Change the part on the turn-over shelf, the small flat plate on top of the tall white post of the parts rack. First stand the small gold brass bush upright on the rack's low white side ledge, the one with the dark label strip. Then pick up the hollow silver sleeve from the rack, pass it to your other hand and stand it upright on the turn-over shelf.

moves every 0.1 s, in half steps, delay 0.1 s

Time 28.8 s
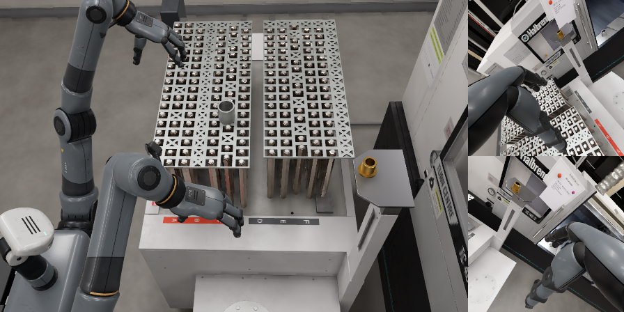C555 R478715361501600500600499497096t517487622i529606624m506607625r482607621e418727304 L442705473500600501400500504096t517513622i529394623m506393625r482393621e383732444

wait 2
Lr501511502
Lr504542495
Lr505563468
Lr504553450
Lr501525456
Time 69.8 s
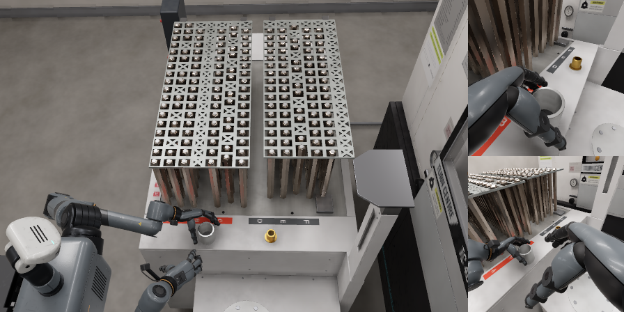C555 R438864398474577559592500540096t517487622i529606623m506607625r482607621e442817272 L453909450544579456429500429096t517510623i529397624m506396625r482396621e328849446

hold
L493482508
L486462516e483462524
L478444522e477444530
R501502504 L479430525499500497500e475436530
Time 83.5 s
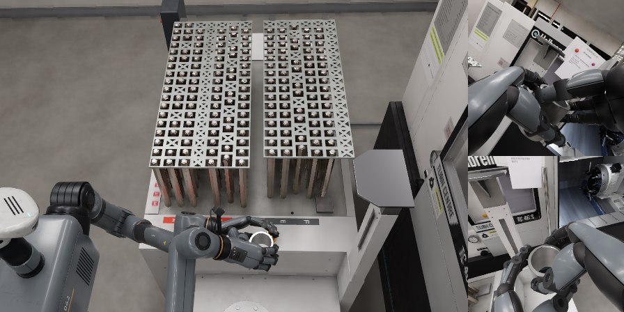C555 R506790381536576554583500444059t517510624i527584625m506587625r484581621e445788288 L506795382570521432429520433089t517506624i528401625m506401624r483401621e387842426

Lt500496500i499505500m500505500r500505500
Lt500496500i499506500m500505500r500505500
Lt500496500m500505500r500505500
Lt500496500i499506500m500505500r500505500
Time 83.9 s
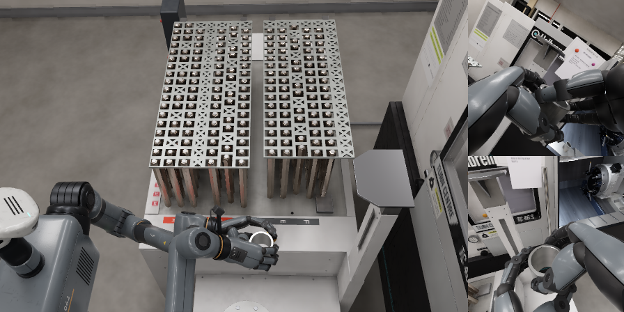C555 R506790381536576554583500444059t517510624i527584625m506587625r484581621e445788288 L506795382570521432429520433077t517501624i528407625m506407624r483406621e387842426

Lt500496500i499506500m500505500r500505500
Lt500496500i500501500m500505500r500505500
Lt500496500m500505500r500505500
Lt500496500m500505500r500505500
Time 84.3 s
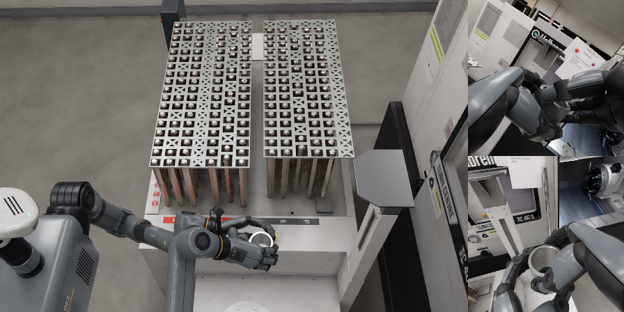C555 R506790381536576554583500444059t517510624i527584625m506587625r484581621e445788288 L506795382570521432429520433066t517495624i527413625m506414624r484413621e388842426

Lt500501500m500501500r500505500
Lt500494500i500505500m500501500
Lt500486500i499510500m500504500
Lt501479499i499512500m500506500
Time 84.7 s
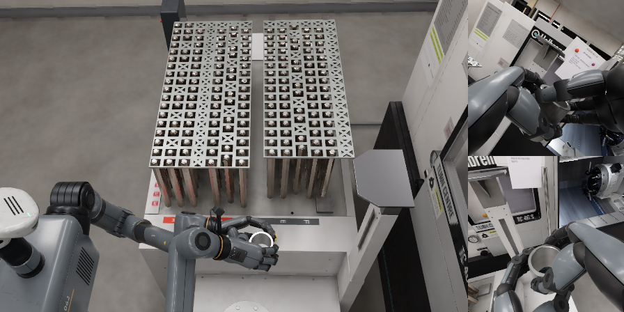C555 R506790381536576554583500444059t517510624i527584625m506587625r484581621e445788288 L506795382570521432429520433064t517494624i527412625m506415624r484419621e388842426

Lm500506499r500503500
Lt501480498i499513499m500507499
Lr500504500
hold
Rt501515499i500492500m500495500
R500500500t500505500i500497500m500498500r500499500
Rt500499500i500501500m500501500r500501500
Rt500499500m500502500r500502500
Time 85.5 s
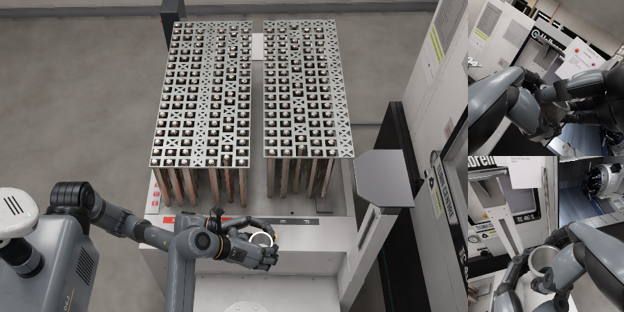C555 R506790381536576554583500444059t517509624i527584625m506587625r484581621e445788288 L506795382570521432429520433060t517492624i527415625m506416625r484419621e388842426

Rt501499500i500502500m500503500r500503500
Rt501499500i500503500m500503500r500503500
Rt500494500i501506500m500505500r499507500
Rt500487500i501511500m500510500r499513500
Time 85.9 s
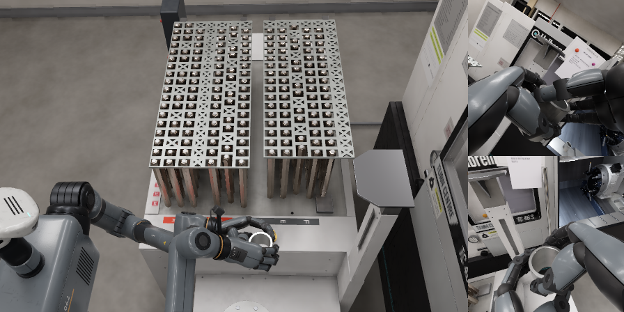C555 R506790381536576554583500444064t517507624i527586625m506590625r484584621e445788288 L506795382570521432429520433060t516493624i527415624m506417625r484419621e387842426

Rt500487500i501511500m500510500r499513500
Rt500493500m500506500r499509500
Rm500501500
hold
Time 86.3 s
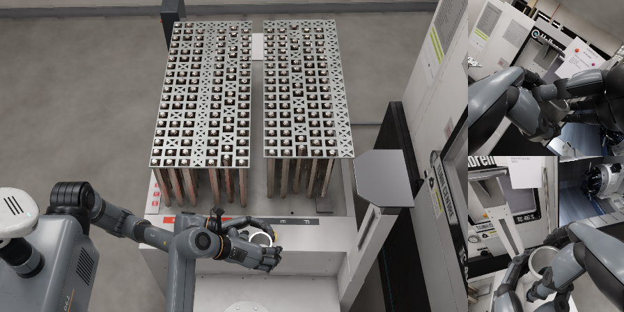C555 R506790381536576554583500444089t517494624i528598625m506600625r483598621e445788288 L506795382570521432429520433060t516493624i527415624m506417625r484419621e387842426

R499496497 Lt503479498i499510500
R494482492
R490464486
R483448475
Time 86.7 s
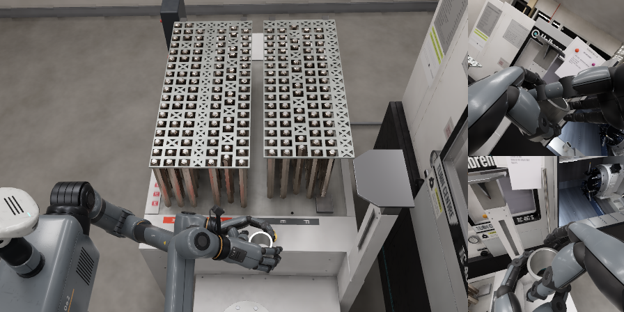C555 R506788380536576554583500444088t517494624i528598625m506599625r483599622e445788287 L506795382570521432429520433060t517492624i527415625m506417625r484419621e387842426

R477440463e501478477
R469454443500502500500e495486460
R465474423499504502500e485500440 L501494498
R463486416e478512435 L510482501500498500500
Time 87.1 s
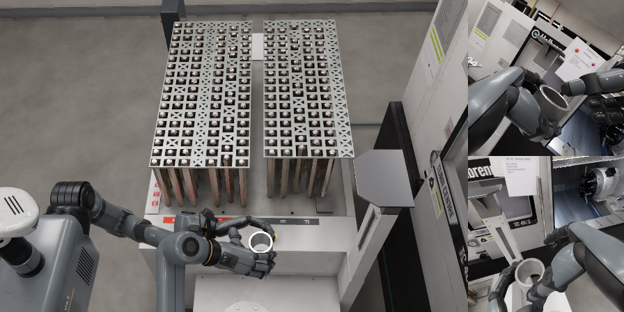C555 R501778372537576554582500443088t517494624i528598625m506599625r483599622e445784282 L506795382570521432429520433060t517492624i527415625m506417625r484419621e387842426

R466490419498502499500 L521464507500496500500
R475494437 L536442512500494500500
R484498461499502502500 L549426519500492500500
R493500483 L555420525500490500500e590464501
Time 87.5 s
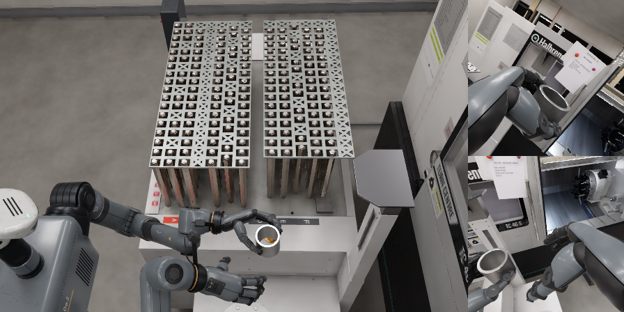C555 R494775354538576553581500442088t517494624i528598625m506599625r483599621e440787269 L512785384572521434431520431060t517492624i527415625m506417625r484419621e396840426

L555418525500490500500e589456501
R499500502 L554416523500490500500e586452496
L552414522500490500500e583448492
L550414519500490500500e577444490
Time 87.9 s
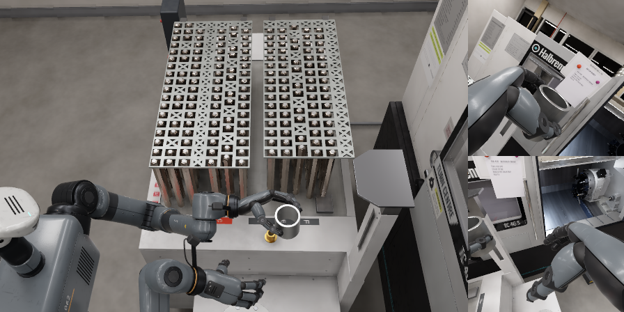C555 R494775353537577552581500441088t517494624i528598625m506599625r483599621e439788267 L525767389577521440436520426060t517492624i527415625m506417625r484419621e416831426

L553416518500490500500e573438491
L558418522500488500500
L563424526501488498500
L573440529501490498500
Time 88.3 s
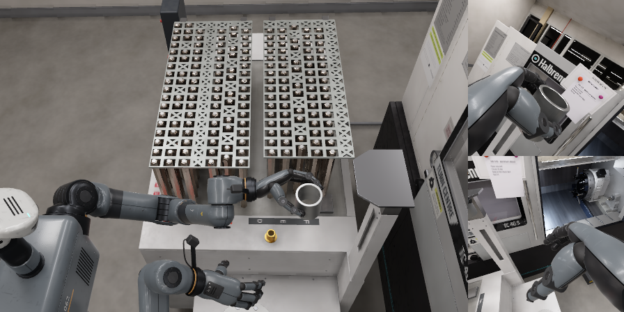C555 R493775352538577552581500441088t517494624i528598625m506599625r483599621e439788267 L538749394581521446442520421060t517492624i527415625m506417625r484419621e432817423

L582458532500492500500
L587476536500492500500t503480499i499511500e535442497
L591492537501492498500e528446497
L593502538501492498500e527446490
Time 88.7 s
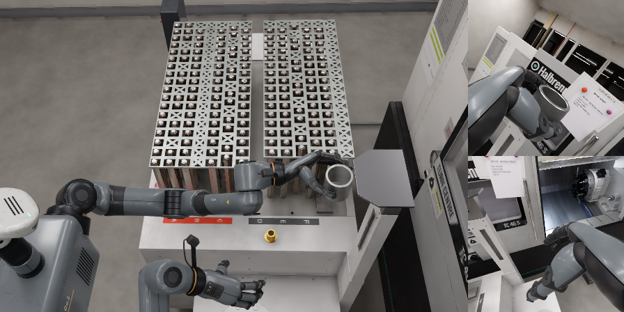C555 R493775353537577552581500441088t517494624i528598625m506599625r483599621e439788267 L556741402584521450447520418060t517492624i527415625m506417625r484419621e442803421

L593506538500492500500
L591508537500492500500
L586508533
L565506526501496498500
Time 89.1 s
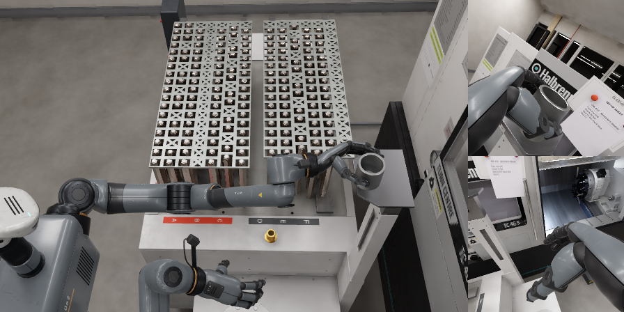C555 R493775353537577552581500441088t517494624i528598625m506599625r483599621e439788267 L577742410587521455451520415060t518492624i527415625m506417625r484420621e448789418

L540504518501496498500
L518502508500496500500
hold
hold
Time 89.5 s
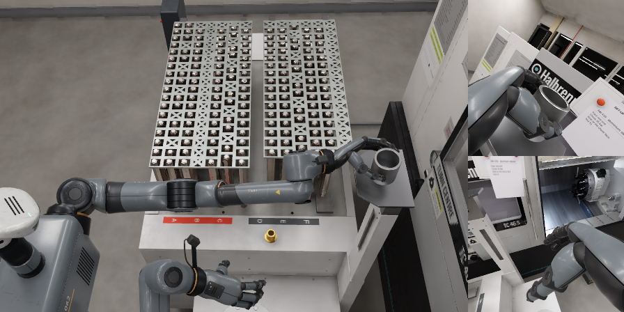C555 R494775353537577552581500441088t517494624i528598625m506599625r483599621e439788267 L586743414588521456453520414060t518492624i527415625m506417625r484420621e451778413

hold
hold
hold
L501516503
L500532506503500499500
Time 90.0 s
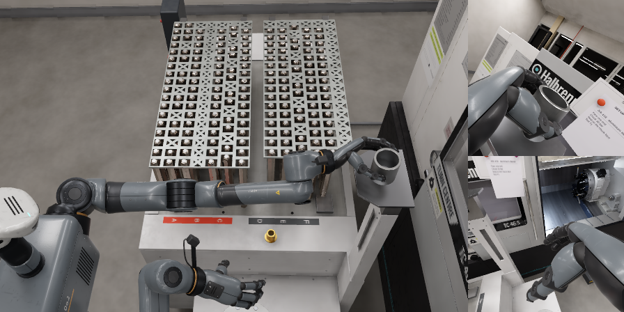C555 R493775353537577552581500441088t517494624i528598625m506599625r483599621e439788267 L585743414588521457453520414060t518492624i527415625m506417625r484420621e451778413

L500532506
L499522504t501480498i500511499
L498510499
Lt500485499i500508499m500505499
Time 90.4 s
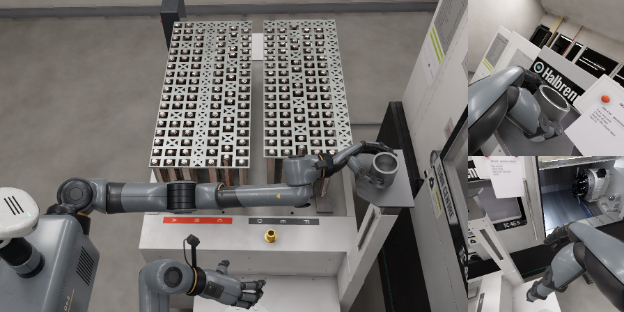C555 R493775353537577552581500441088t517494624i528598625m506599625r483599621e439788267 L586749415588520457453521414060t518492624i527415625m506417625r484420621e451782414

Lt499495500i500503500m500502500r500501500
Lt499501500i500500501m500499500r500499500
L500504500t499502500i500499500m500499500r500498500
Lt499502500i500499500m500498500r500497500
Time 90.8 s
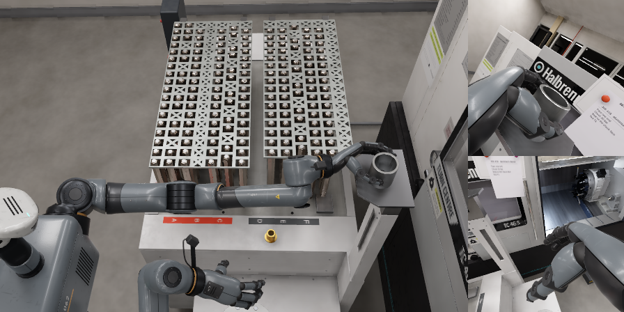C555 R493775353537577552581500441088t517494624i528598625m506599625r483599621e439788267 L585749415588521457453521414062t519493624i527413625m506416625r484420621e451782414

Lt499502500i500499500m500498500r500497500
Lt499505500i500495500m500493500r499493500
Lt499511500i501489500m500488500r499485500
Lt499514499i501489500m500484500r498481500
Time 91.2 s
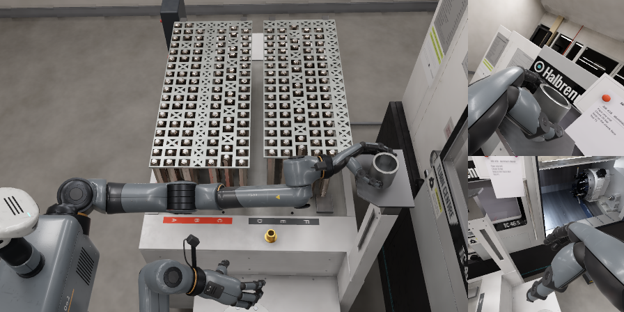C555 R493775353537577552581500441088t517494624i528598625m506599625r483599621e439788267 L586750415588521457453521414066t518496624i527411625m506414625r484417621e451782414

Lm500487500
Li500495500
hold
hold
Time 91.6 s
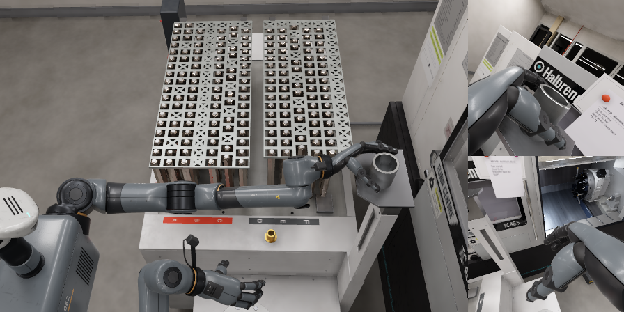C555 R493775353537577552581500441088t517494624i528598625m506599625r483599621e439788267 L586750415588521457453521414096t517510623i529399625m506396625r482397621e451782414

Lr500499500
hold
hold
L485496507
L467490516
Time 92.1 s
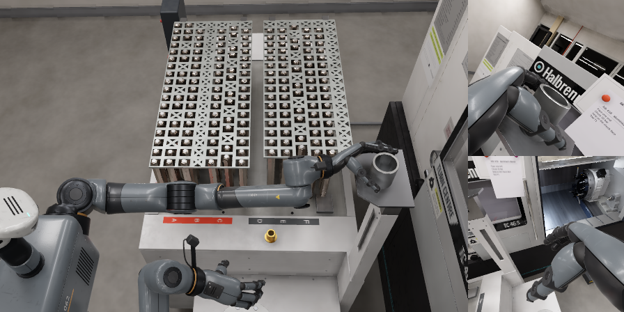C555 R493775353537577552581500441088t517494624i528598625m506599625r483599621e439788267 L586750415588521457453521414096t517510623i529399625m506396625r482396621e451782414

L450486527e483546545
L438482534
L427480528
L421478520497502501500
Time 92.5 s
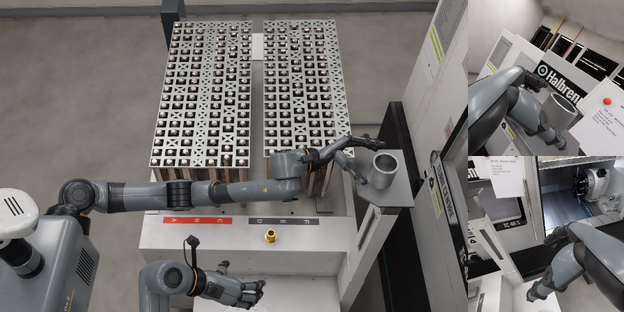C555 R493775352537577552581501442088t517494624i528598625m506599625r483599621e439788267 L576747420588521457453521414096t517510623i529399625m506396625r482396621e447792422

L419478508
L422480499
L439484494e480524523
L459488497
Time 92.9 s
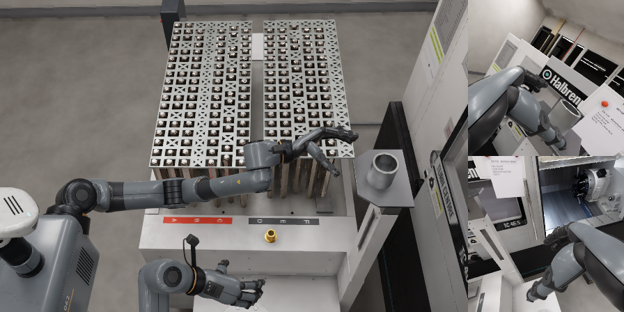C555 R493775353537577552581500442088t517494624i528598625m506599625r483599621e439788267 L558742422588521457453520414096t517510623i529399625m506396625r482396621e441802429

L481496500
hold
L502500501
hold
